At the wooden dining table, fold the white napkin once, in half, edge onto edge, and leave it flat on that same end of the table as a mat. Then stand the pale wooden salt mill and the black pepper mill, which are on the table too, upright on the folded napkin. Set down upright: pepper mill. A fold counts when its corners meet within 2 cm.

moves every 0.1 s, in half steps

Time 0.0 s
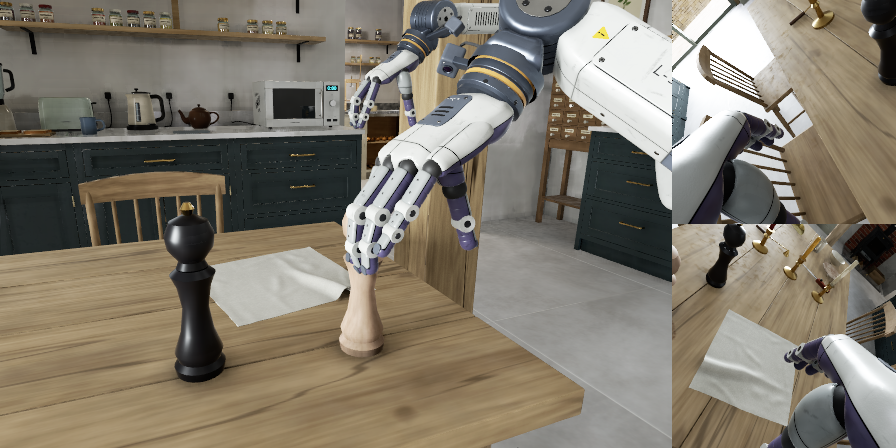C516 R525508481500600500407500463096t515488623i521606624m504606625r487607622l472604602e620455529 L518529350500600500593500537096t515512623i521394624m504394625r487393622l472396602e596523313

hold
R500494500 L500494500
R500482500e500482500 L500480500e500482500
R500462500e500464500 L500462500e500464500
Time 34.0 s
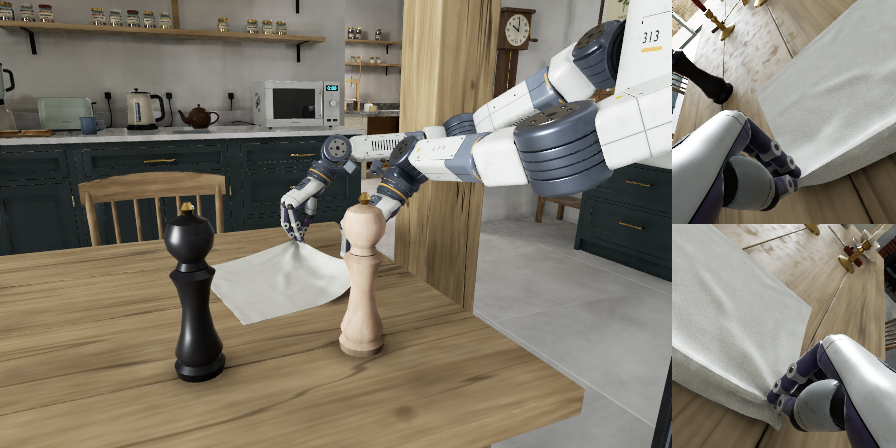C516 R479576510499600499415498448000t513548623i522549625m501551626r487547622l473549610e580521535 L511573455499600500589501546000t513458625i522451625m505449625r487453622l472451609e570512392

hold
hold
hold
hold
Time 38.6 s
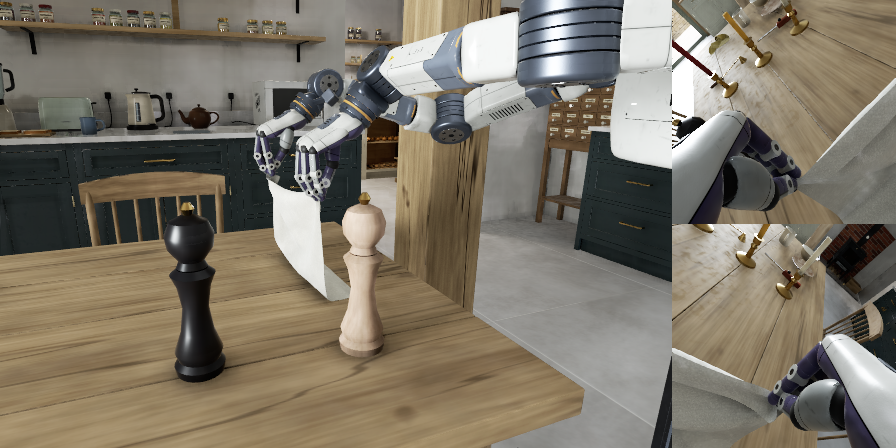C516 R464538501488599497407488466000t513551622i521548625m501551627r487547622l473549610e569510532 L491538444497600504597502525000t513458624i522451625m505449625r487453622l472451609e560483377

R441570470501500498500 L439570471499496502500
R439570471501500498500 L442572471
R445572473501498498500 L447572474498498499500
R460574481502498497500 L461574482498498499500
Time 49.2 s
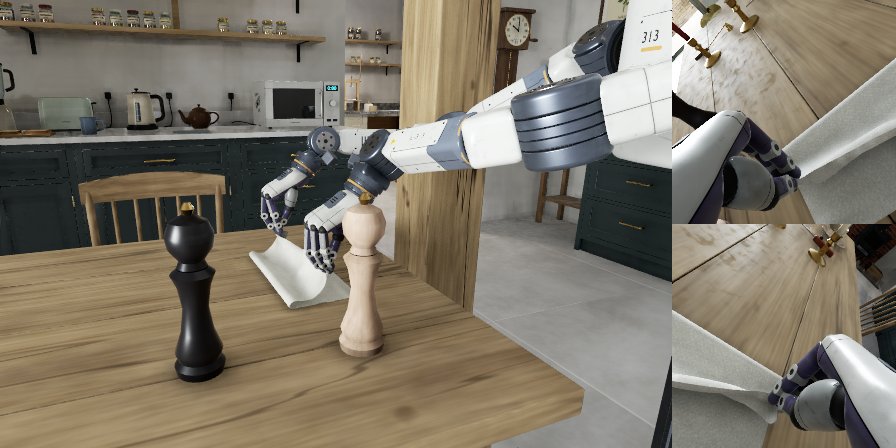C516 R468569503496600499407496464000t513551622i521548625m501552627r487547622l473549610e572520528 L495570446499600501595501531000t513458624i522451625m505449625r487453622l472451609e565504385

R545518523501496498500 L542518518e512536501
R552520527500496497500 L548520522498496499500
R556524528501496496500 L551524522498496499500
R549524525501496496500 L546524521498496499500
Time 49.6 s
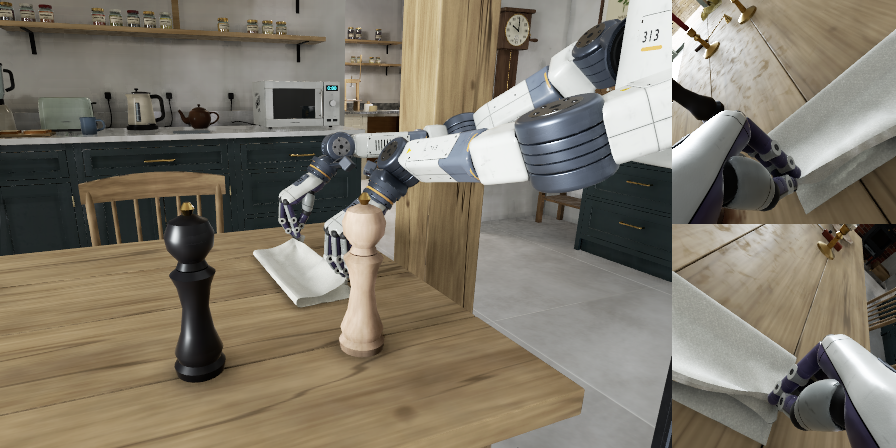C516 R479574508498600500408498462000t513551622i521548625m501551627r487547622l473549610e580521536 L505574450499600500594500534000t513458624i522451625m505449625r487453622l472451609e567509386

R527526514 L526528511
R505530504500498497500 L503530502
R488530496 L489530492
R483526493 L484526491
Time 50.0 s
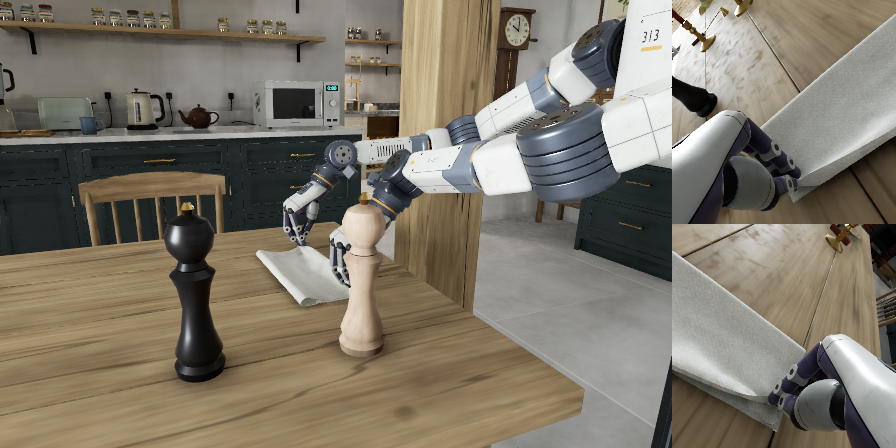C516 R480580509500600499408500460000t513551622i521548625m501551627r487547622l473549610e582522536 L506580451500600500594500535000t513458624i522451625m505449625r487453622l472451609e569512387

R486522495 L487522493500498500500
R492518497 L492518497
R496512499 L497512498
hold
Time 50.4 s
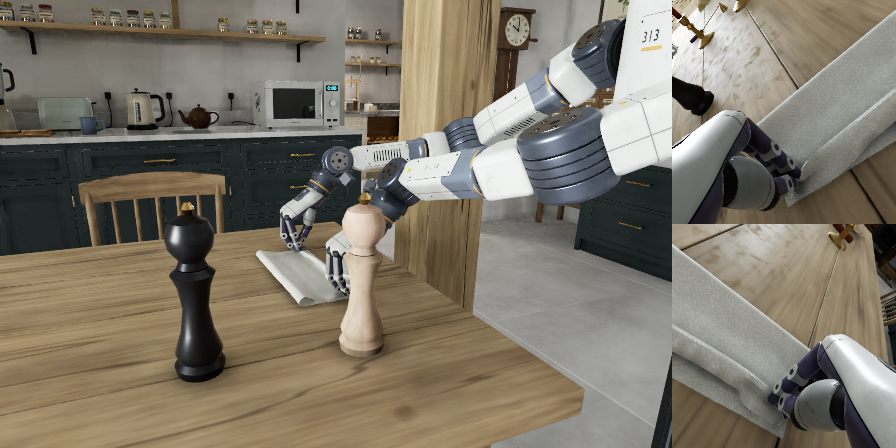C516 R479583508500600499408500460000t513551622i521548625m501551627r487547622l473549610e580523533 L505583450500600500594500535000t513458624i522451625m505449625r487453622l472451609e570514389

hold
hold
hold
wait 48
Rt505519490i498487494m504491495r500502500l499502500 Lt505472486i497514493m499507496r500498500l499498500
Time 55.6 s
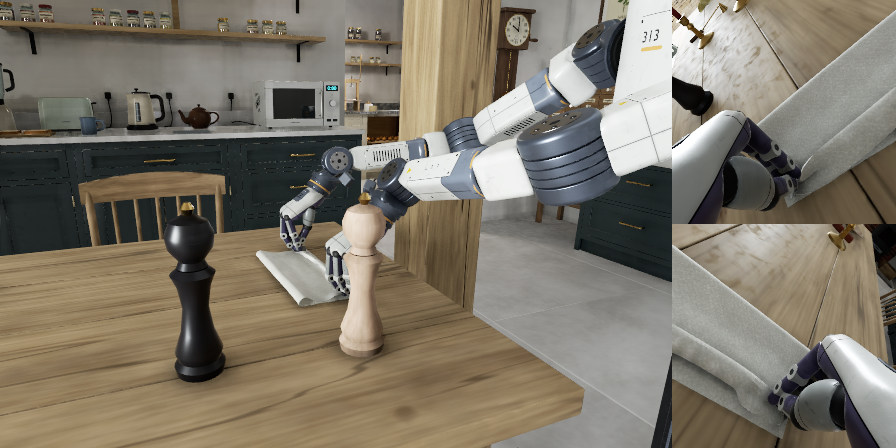C516 R478583508500600499408500460000t513551622i521548625m501552627r487547622l473549610e580523533 L505583450500600500594500535000t513458624i522451625m505449625r487453622l472451609e570514389

R498502499t504501498i500501499m503501497r499511501l499507501 L500502500t503490495i499497500m499496499r500493500l497490501
Rt502483503i499515502m501509498r499520501l498520501 L498502499t502512500i499486501m499486500r499483501l498481501
R495502496t501476503i499523501m501514499r500521500l500518500 L496502499t502520501i500480500m500482501r500481500l500481500
R494502498t503473504i499519501m501513499 L494500498t502523501i499482499m500485500r501487500l502488499
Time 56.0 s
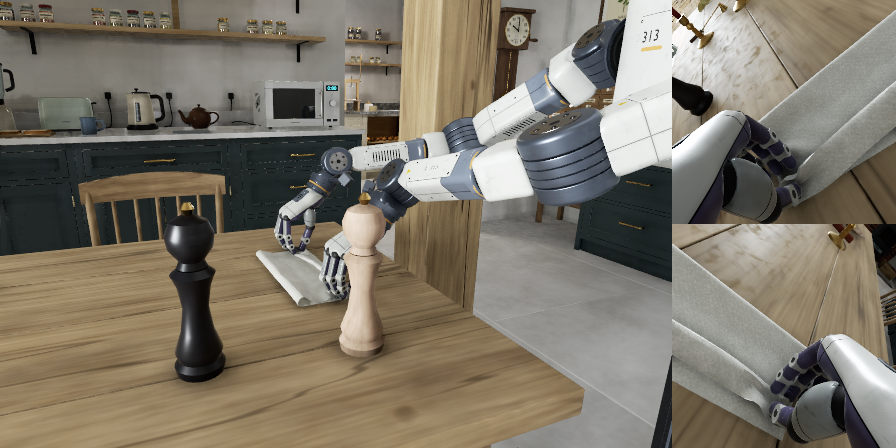C516 R478583508500600499408500460015t515534624i523565626m504564625r487568622l472567610e579523532 L504583450500600500594500535023t515471625i522434626m504433626r487435622l471432610e570514389

R492500497t500481501i499511499m501512500r501506499l502506499 L496500499t500512500i499490499r501492499l501493499
R494500498t499491500m500506500l501505499 L495500496t500503500m500498500r500495500l501496499
R494500495t499497500m500502500 L495500496l501497500
R492500497 L495500496i500501500r500498500
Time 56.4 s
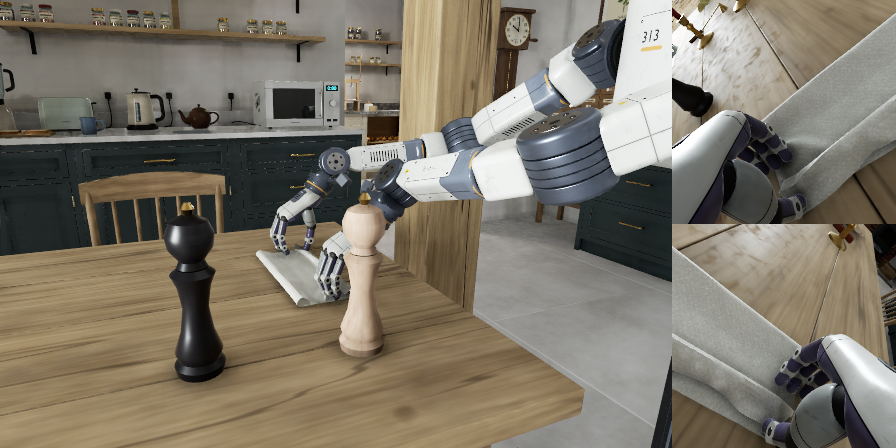C516 R477583507500600499408500460035t515521624i521571625m504572625r488572621l473573609e578523531 L503583449500600500594500535035t515478625i521428625m504429625r488429622l472426609e570514389

R492500497t500501500 L494502498
R494500498 L494504498
R494502498 L496506499
R494504498
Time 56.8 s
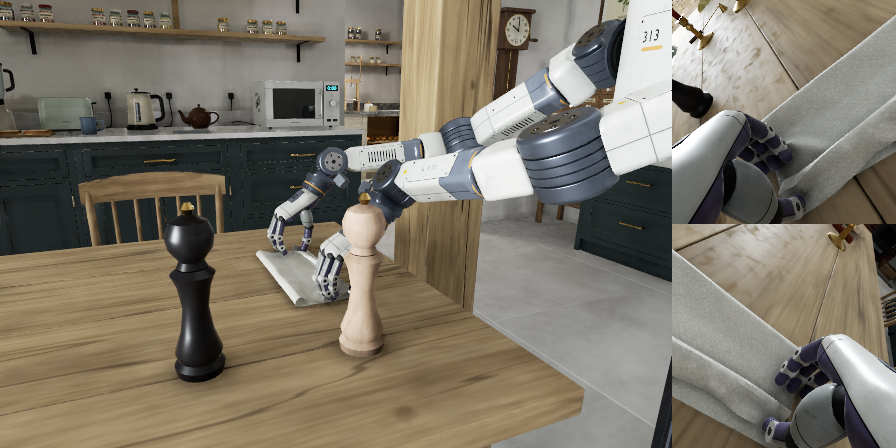C516 R475583507500600499408500460034t515522624i521571625m504572625r488572621l473573609e577523530 L502583449500600500594500535034t515478625i521429625m504430625r488428622l472426609e570514390

hold
Lm501498500
L498504499
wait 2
Lm500499501
R500506500 L498506499t500499499
R500508500501500498500 L498508499501500498500
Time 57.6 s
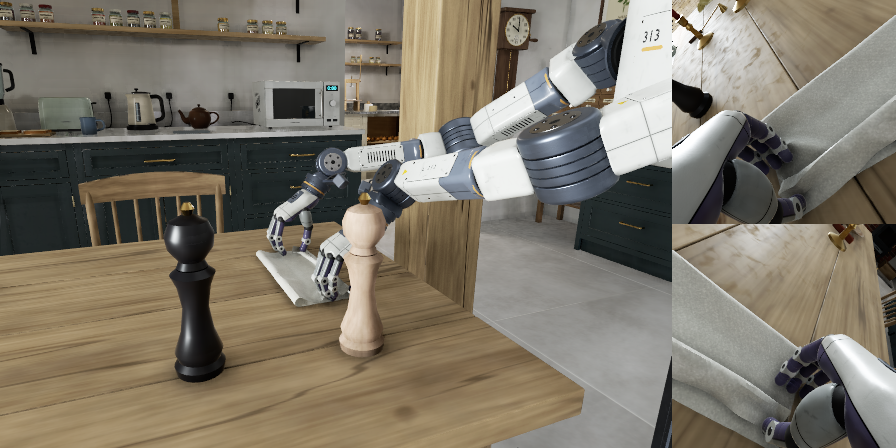C516 R475583507500600500408500460034t515522624i521572625m504571625r488572621l473573609e576523529 L502583449500600500594500535034t515478624i521429625m505429625r488428622l472426609e570514390

hold
R498508499 Lm499498501
hold
Li500499500
Rm500500501 Lt500500501i501499501
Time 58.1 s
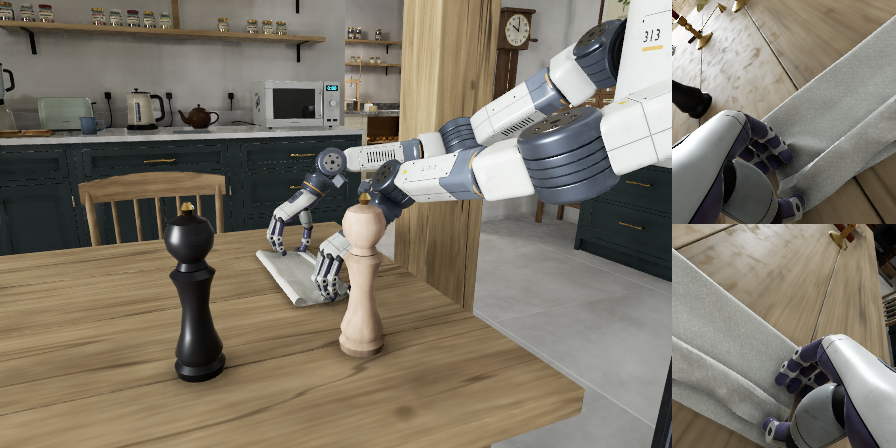C516 R475583507500600500408500461034t515522624i521571625m504571625r488572621l473573609e576523529 L502583449500600501594500535033t515477624i521429625m504429625r488428622l472426609e570514390

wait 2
Rm500501501 Li500499500m500497501
Li500498500
R500510500t501487500i500512500m500515500r500512500l500513500 L498508499498500499500t500513500i500486500m500485501r500489500l500489500
Rt501476499i500519500m500521500r500514501l500517500 L495510496t500518499i500482499m500481500r500488500l500487500
R497510500500500500500t501475499m500525499r500514500 L492510497i500482499m500481500r500490500
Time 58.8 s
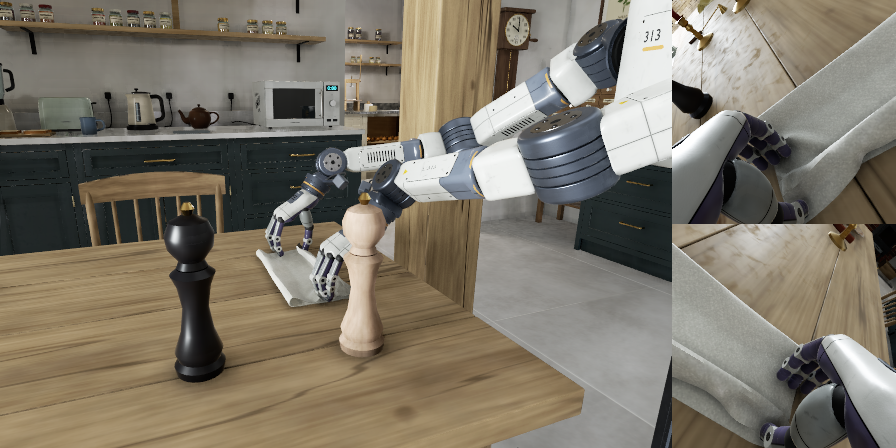C516 R475583507500600500408500460046t515517624i521578625m504577625r487579622l473582610e576523529 L502583449500600500594500535047t515484625i521422626m504422625r488422622l472419610e570514390

Rt501480498m500520499r500509500 L491508496500500500500t500504500i500489499m500487500
R496510499t500497500m500515499l500503499 L491508496i500496500m500490501
R496510499t499505501 L490508493t500498501i500502501m500495501r500502500l500503500
R496510499t499508501m499503500 L490510493t501493500i500507501m500502501
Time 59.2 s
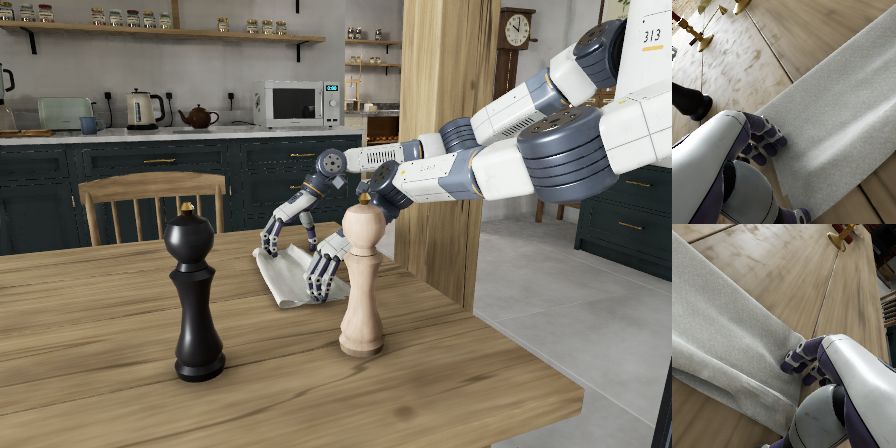C516 R475584507499600500408499461083t516496624i521591625m504599624r487590622l473592608e576524528 L501584448499600500594501535067t514491624i521408625m504411625r488416622l472413609e570514391

R496510499m499500501 L490510493t501488499i500509500m500505500
R494512498t500505501i500499501m499497502 L489510495t501481498i500511500m500506500
Rt500505501m500495502 L494510495i500509500m500506500r500502500l500502500
R496512499t500505500m500495501 Lt500492499m500506500r500505500l500505500
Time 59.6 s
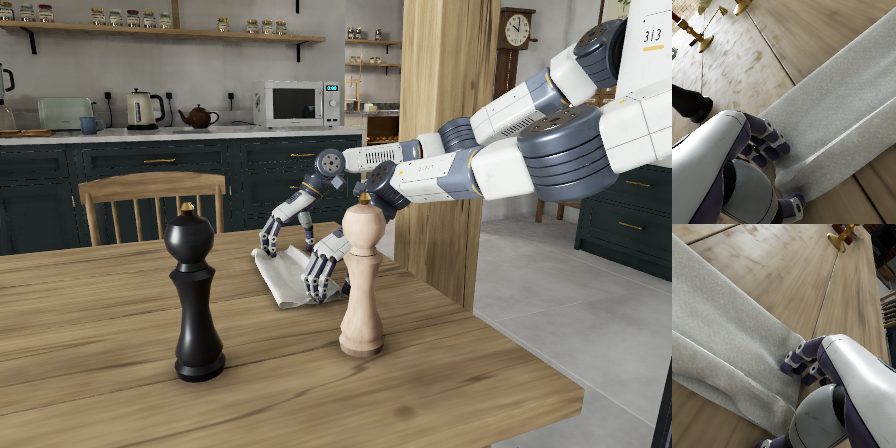C516 R474584506499600500408499460077t515501625i521590626m504598625r487590622l473593608e575523528 L499584448499600500594501535041t516474623i521419625m504417625r488418622l472417609e570513391

Rt500505500m500494501 Lt500499500i500505500m500506500r500508500l500507500
Rm500494501 L500510500t500503501r500507500l500506500
R500512500m500493501 Lr500505500l500505500
R500512500500500497500m500493501 Lt500503501m500502501r500503500
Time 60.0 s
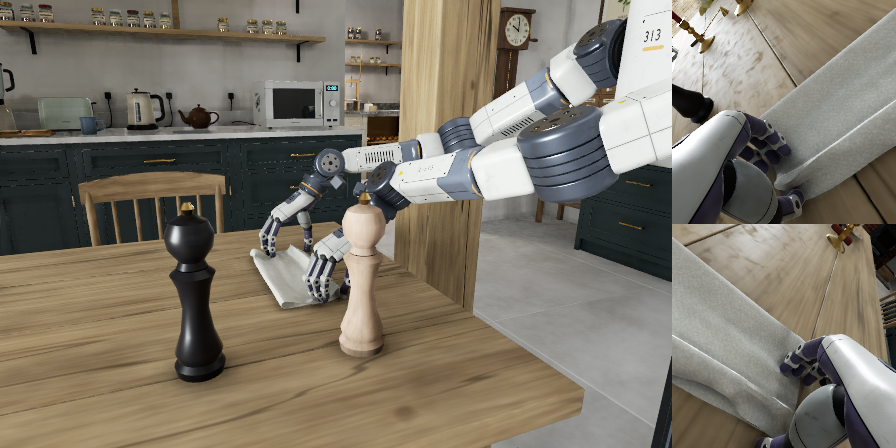C516 R473584506499600500408499460073t515504624i521590626m504594625r487590622l473593608e575523527 L499584447499600500594501535037t515474623i521422625m504423625r488427622l472424609e570513391

Rm500493501 Lt500503501l500502500
Lr500502500
Rm500494500 Lm500502500l500502500
R502512501t500501500 Li500502500
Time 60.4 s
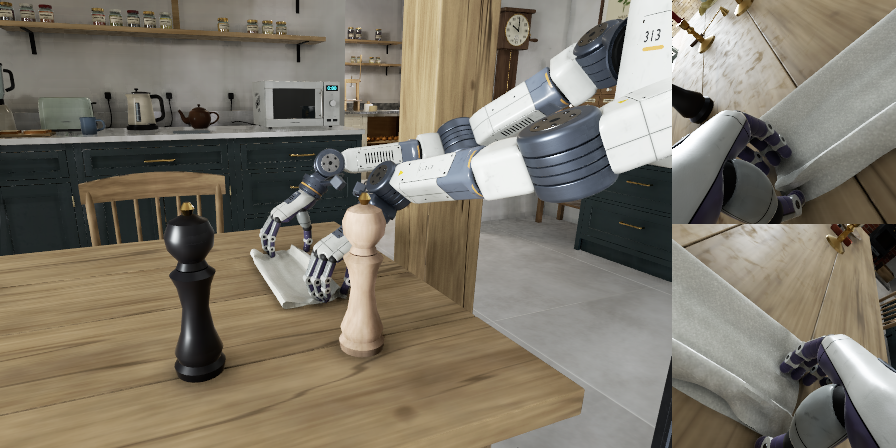C516 R473584506499600499408499460070t515505624i521590626m504589625r487590622l473593608e575523527 L499584447499600500594501535036t515475624i521423625m504424625r488429622l472427609e570513391

R502500501 L500498500t500504500r500499500l501500500
R502484501 L500482500t500506500i500501500r500497500l500497500
R502460501t500499500 L500458500t500506500m500499500r500495500l500495500
R500440500t500498500m500502500 L502442501
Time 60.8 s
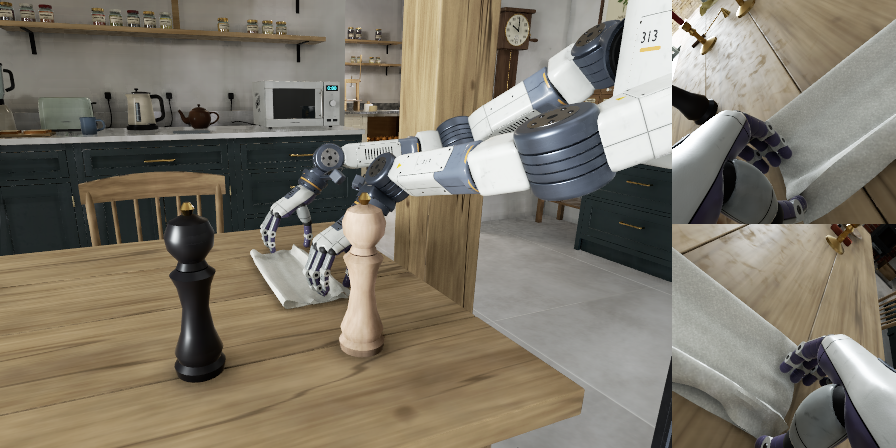C516 R473579506500600500408500460068t515505624i521590626m504586625r487590622l473593608e575522529 L499579448500600500594500535041t515481624i521425625m504425625r488425622l472424609e569512389

R500442500m500504500 L503444500
R500458500 L501458498
R499478502 L498478499
hold
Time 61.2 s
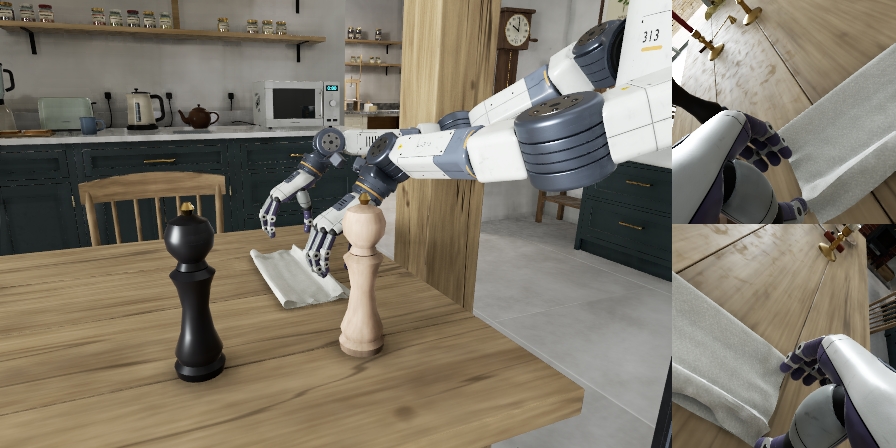C516 R473571506500600500408500460071t515504624i521590626m504590625r487590622l473593608e575520531 L499571447500600500594500535042t515482624i521425625m504424625r488424622l472423609e567509386

hold
R501500498
hold
R499492494t500494500i500506500m500506500r500506500l500505498 L500490497t500512500i500488500m500488500r500488500l500488500
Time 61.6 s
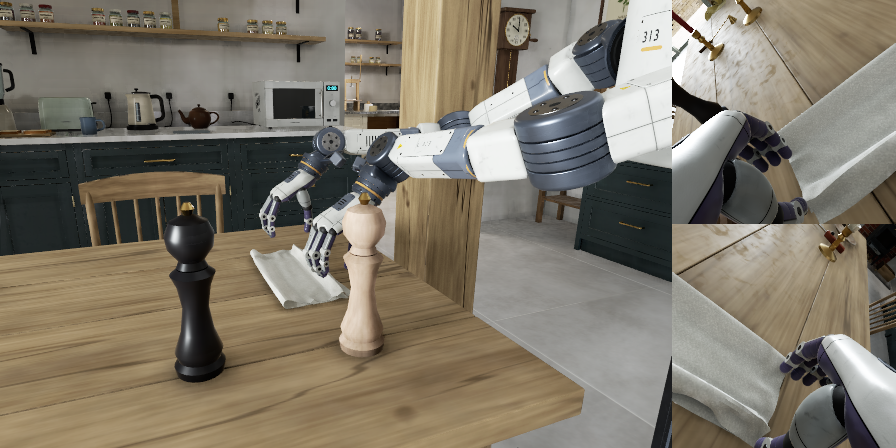C516 R473571506500600500408500460072t515503624i521590626m504590625r487591622l473593608e575520531 L499571447500600500594500535043t515482624i521424625m504424625r488424622l472422610e567509386

R498478489497502500500 L499472494502500501500t500521501i500479500m500481501r500480500l500480497
R494462471493504500500t500495500 L497446483506500502500t500518500m500482500r500482499e485480459
R489450443488510499500i500501499 L496424468512500504500e480472432
R485444415484514498500 L493406451515500506500e481466410
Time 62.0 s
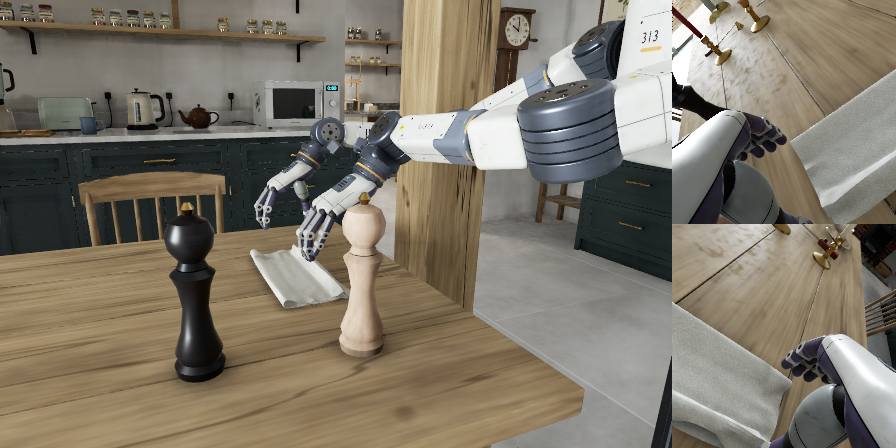C516 R472564499500600494406498465083t515497624i521595625m504596625r487596622l473597606e574519531 L499560444498600505594501535083t515502624i521404626m504404625r488404621l472405607e565506379

R482442398480516498500 L490398441520500507500r500499500e486466403
R483444397478518496500 L492396440520500507500e492468408
R482444396477518498500 L493394441520500507500e498468410
R482444398478518499500 L492396443520500507500e504468416
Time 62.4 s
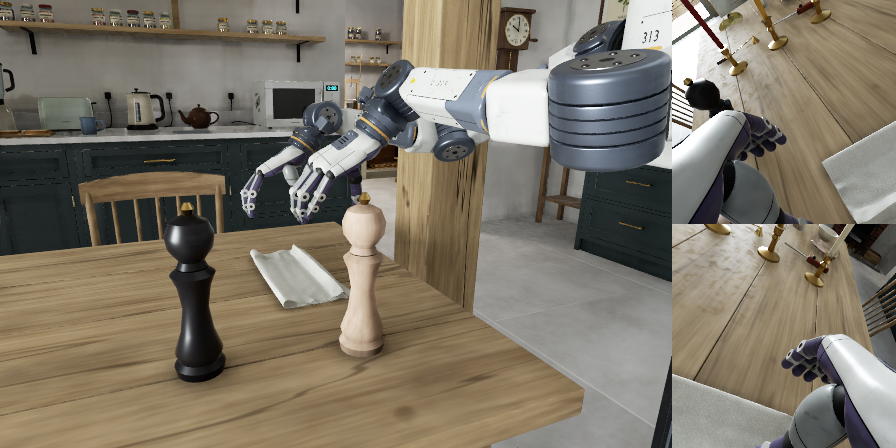C516 R469554480500598481403496475084t515497624i521596625m504596625r487596622l473597606e569519524 L497541434493598517594501535084t515502624i521404625m504403625r488403621l472404607e563499360

R482444396478518499500 L493398441520500507500e507468421
R482444396477518498500 L494404439520502507500
R482448391477518498500 L501416437521502505500
R482450391477518498500 L508432434521500505500
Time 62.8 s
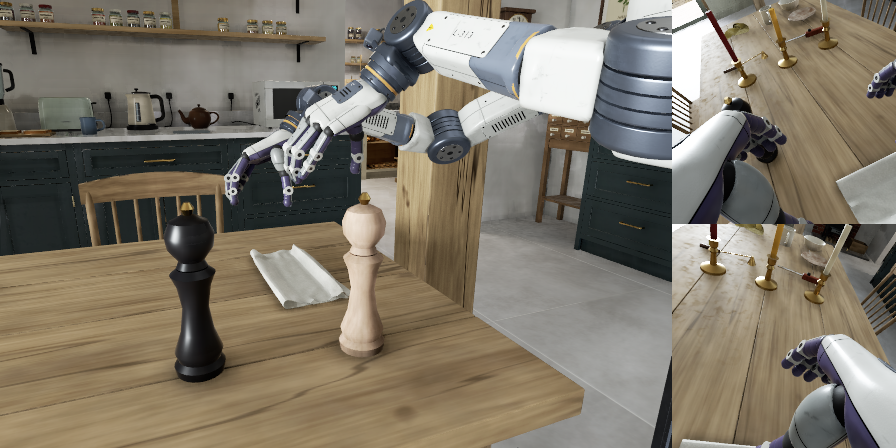C516 R465543459498594466401494488084t515497624i521596625m504596625r487596622l473597606e563519513 L496522422489595530594500535084t515502624i521404625m504403625r488403621l472404607e565494345

R482454391477518498500 L517452436521500508500
R482458391475520497500 L526474433521500508500
R483460390475520497500 L535492431521500508500e555526409
R484464385474520499500 L543510427524500508500e568530406
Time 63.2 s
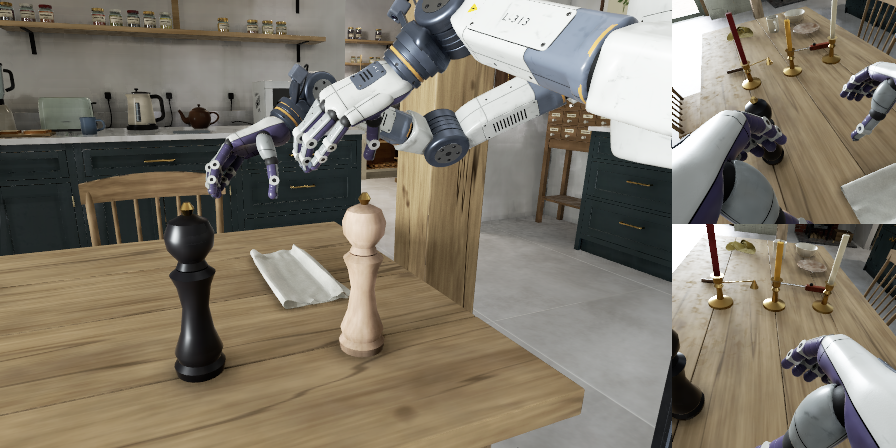C516 R461533434494586450400495504084t515497624i521596625m504596625r487596622l473597606e557518500 L501516408483588545594501535084t515502624i521404625m504403625r488403621l472404607e573497329

R484466385474520499500 L551526426524500508500
R485468388474520499500 L554534425524500508500
R485470393477520498500e488486425 L553536430521502508500
R488476407480518498500e491484434 L545532441518502506500
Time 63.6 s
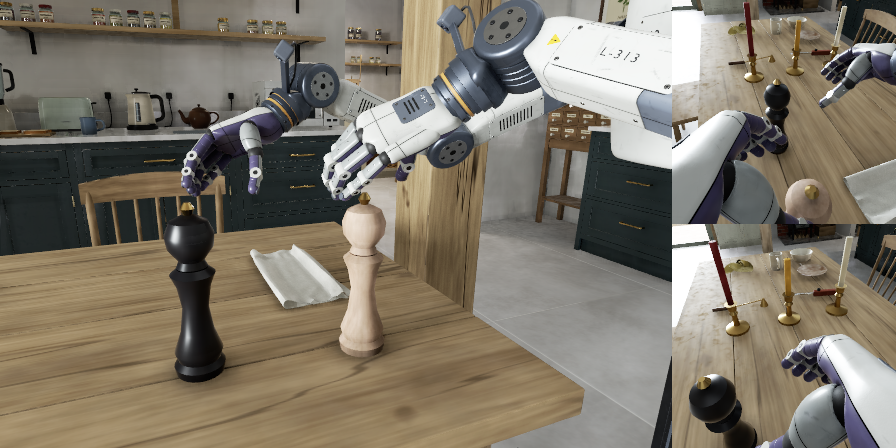C516 R458526411488577437402499518084t515497624i521596625m504596625r487596622l473597606e554516484 L512521394478579558594500534084t515502624i521404625m504403625r488403621l472404607e590504311

R491482430484514498500 L534526456514500505500
R494490457490508500500 L521516474510500503500
R497496483 L509508487
hold
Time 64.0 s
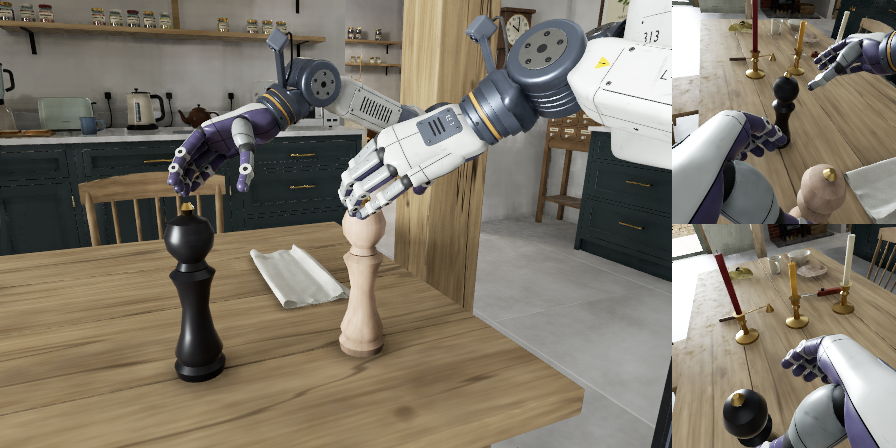C516 R457524404485573433403500523084t515497624i521596625m504596625r487596622l473597606e554514476 L515524389477575563594500534084t515502624i521404625m504403625r488403621l472404607e601506304

hold
L499500502
R500502497t500504500i500496500m500497500r500497500l500497501 L499502502t500496500i500504500m500504500r500504500l500501501
R498512489t500506501i500495501m500498500 L496512512t500493501i500503500m500502500
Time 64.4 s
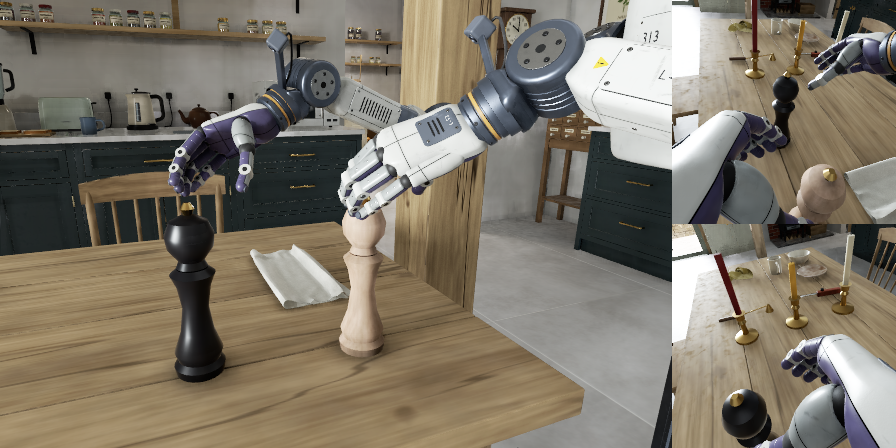C516 R457524404485573433403500523082t515498625i521595625m504595625r487596622l473596606e554514476 L515524390477575563594500534082t515501624i521405625m504404625r488404621l472405607e600506304

R495526476t500503500i500498500m500497500 L491526523t500497500i500503500m500503500
R492540463t500506501i500496501 L487540535t500493500i500503500m500502500
R491548454t500500499i500501500 L484550540t500501500i500501500
R492550453t500503500i500498500m500498500 L484552543e478530534
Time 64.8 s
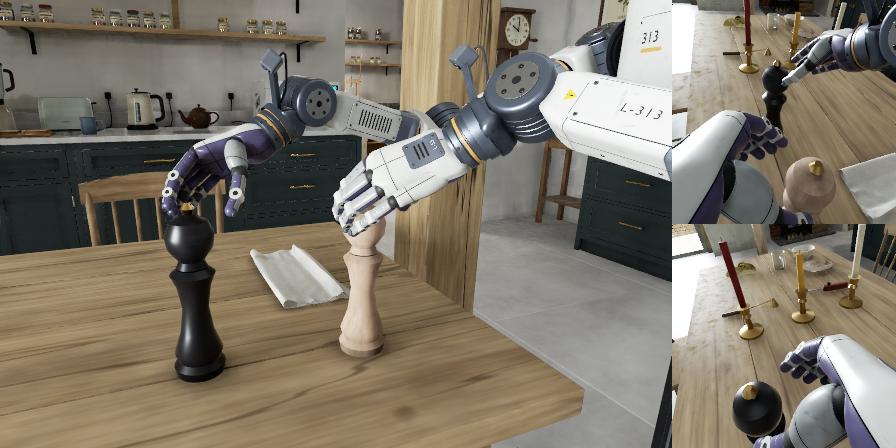C516 R455532396485573433403500523073t515504625i521591626m504592625r487593622l473594607e554514470 L513532397477575562594500534073t515496625i521409625m504407625r488407621l472406607e597511309

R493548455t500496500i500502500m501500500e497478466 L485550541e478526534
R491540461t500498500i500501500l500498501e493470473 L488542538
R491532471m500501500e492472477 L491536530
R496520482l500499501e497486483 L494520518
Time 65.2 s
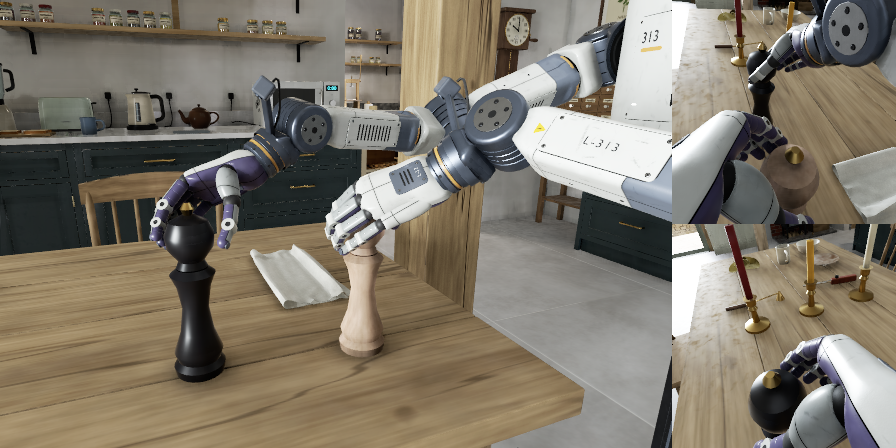C516 R454540389485573433403500523075t515502625i521592626m504592625r487593622l473593608e553509464 L510540403477575563594500534076t515498625i521408625m504408625r488407621l472406607e594516315

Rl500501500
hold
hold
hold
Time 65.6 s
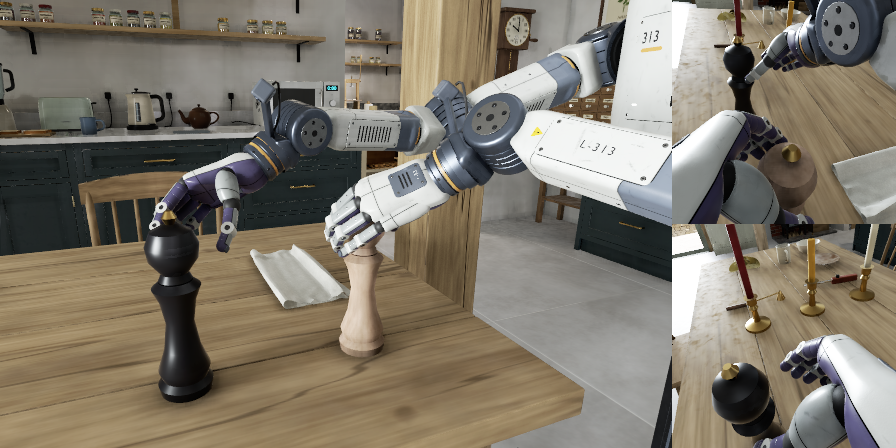C516 R454540389485573434403500523075t515502625i521592626m504592625r487593622l473594608e553509463 L510540404477575562594500534076t515498625i521408625m504408625r488407621l472406607e593517315

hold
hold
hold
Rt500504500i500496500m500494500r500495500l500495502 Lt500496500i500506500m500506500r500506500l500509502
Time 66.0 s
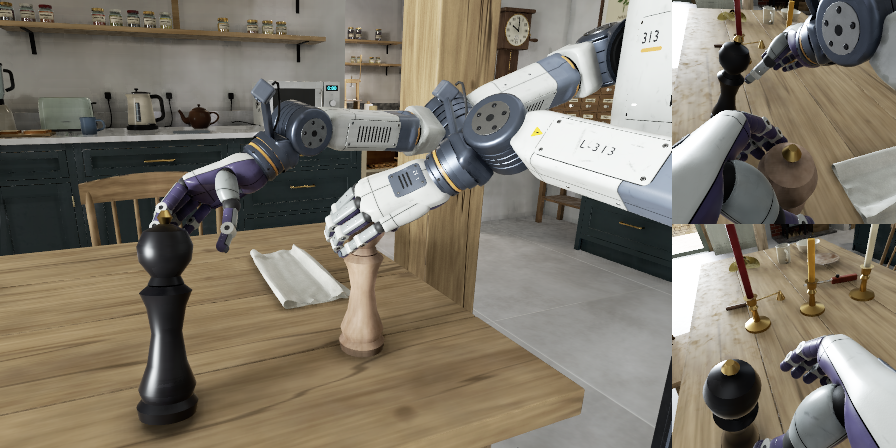C516 R454540389485573434403500523075t515502625i521592626m504592625r487593622l473594608e553509463 L510541404477575562594500534075t515498625i521408625m504408625r488407621l472406607e593517315

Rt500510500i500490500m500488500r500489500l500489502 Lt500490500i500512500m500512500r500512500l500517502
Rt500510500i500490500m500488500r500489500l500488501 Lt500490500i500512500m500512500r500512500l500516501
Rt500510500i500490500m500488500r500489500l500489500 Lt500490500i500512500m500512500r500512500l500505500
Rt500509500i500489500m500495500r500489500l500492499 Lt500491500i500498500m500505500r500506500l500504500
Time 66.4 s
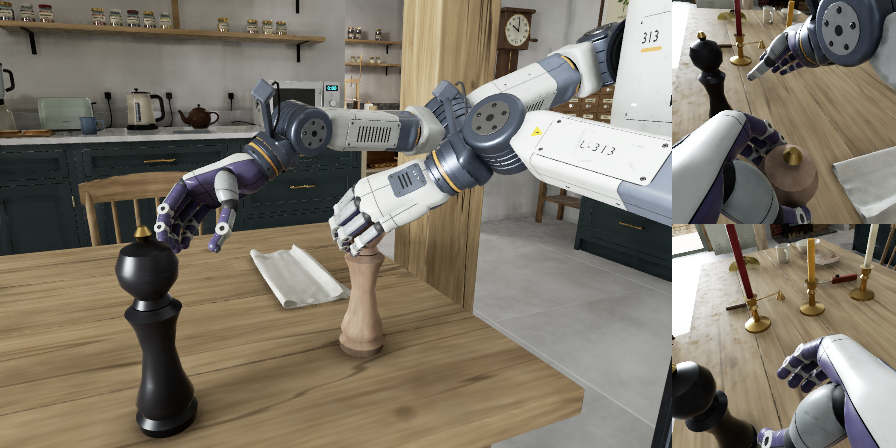C516 R454540389485573434403500523049t515514625i521579626m504577625r487579622l473578609e553509463 L510541404477575562594500534054t515490625i521421626m504422626r488422621l472422609e593517315

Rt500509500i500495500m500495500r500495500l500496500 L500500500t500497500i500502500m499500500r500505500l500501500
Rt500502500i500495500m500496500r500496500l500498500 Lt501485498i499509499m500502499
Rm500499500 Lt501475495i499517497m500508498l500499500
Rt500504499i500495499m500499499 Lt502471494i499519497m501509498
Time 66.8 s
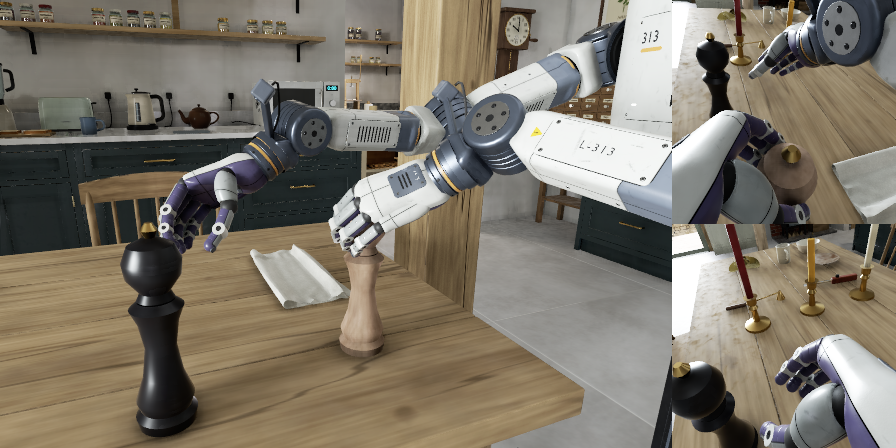C516 R454540389485573434403500523040t515518625i521573626m504573625r487574622l473575609e553509463 L510541404477575562594500534052t515486625i521420626m504420625r488425621l472424609e593517315

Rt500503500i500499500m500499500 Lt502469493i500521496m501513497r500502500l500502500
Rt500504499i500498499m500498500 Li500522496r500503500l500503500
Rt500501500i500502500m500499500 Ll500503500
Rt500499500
